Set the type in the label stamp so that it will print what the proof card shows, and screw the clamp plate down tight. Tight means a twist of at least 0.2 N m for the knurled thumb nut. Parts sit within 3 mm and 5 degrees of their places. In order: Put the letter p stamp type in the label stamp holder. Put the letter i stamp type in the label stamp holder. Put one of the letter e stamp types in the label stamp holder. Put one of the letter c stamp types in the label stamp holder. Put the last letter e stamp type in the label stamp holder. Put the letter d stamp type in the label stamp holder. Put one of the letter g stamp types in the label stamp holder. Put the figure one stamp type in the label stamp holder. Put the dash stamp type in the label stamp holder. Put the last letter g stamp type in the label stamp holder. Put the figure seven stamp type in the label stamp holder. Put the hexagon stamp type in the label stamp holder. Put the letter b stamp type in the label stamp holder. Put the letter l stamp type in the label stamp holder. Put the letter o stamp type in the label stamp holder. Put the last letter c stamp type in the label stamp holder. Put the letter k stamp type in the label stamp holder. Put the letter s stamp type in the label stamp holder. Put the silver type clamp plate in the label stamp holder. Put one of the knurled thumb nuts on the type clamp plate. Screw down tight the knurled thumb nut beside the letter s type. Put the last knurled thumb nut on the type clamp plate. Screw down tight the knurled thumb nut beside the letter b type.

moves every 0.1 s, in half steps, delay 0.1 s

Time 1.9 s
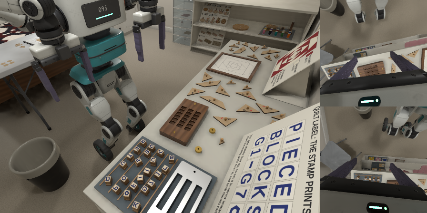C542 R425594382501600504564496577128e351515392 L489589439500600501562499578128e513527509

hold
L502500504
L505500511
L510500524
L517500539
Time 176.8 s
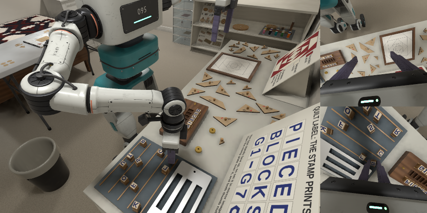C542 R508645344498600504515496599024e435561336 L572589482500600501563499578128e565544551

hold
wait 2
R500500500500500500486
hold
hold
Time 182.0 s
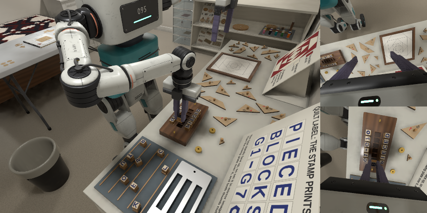C542 R519635381504600499584496445018e455560341 L572589482501600501563499578128e565544551

R498522499
R498520499
R500518500
R500514500
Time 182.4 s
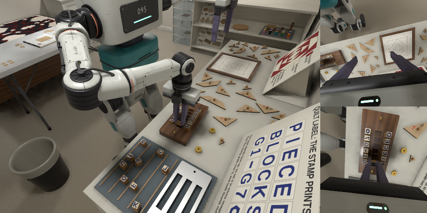C542 R519640380504600499584496445018e455563341 L572589482500600501563499578128e565544551

R500508500
R498504499
hold
R500500500
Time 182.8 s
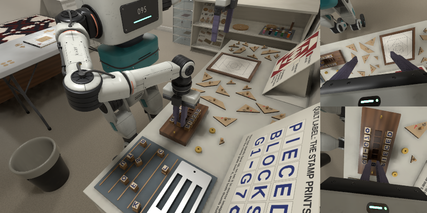C542 R519641380504600499584496445018e455564341 L572589482500600501563499578128e565544551

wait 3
R502500501
R502504501
R502506501
hold
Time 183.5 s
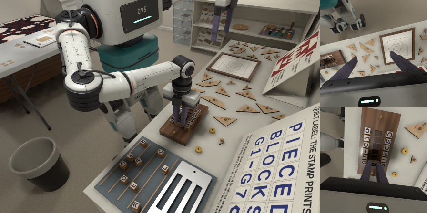C542 R519642381504600499584496445018e455564341 L572589482500600501563499578128e565544551

R500502500
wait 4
R497502500
hold
hold
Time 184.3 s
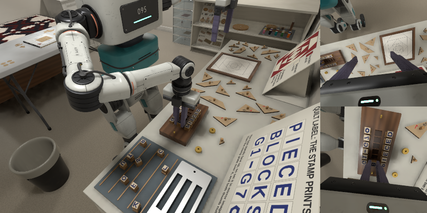C542 R519642381505600499584496445018e455564341 L572589482500600501563499578128e565544551

hold
R498502499
R498506499
R500506500
R500506500
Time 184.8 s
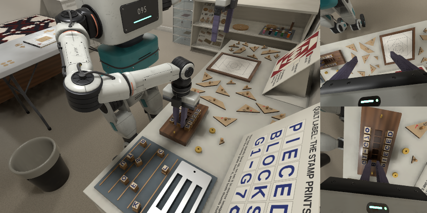C542 R519643380505600499584496445018e455564341 L572589482500600501563499578128e565544551

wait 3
R500500500500500500515
R500500500500500500506
hold
hold
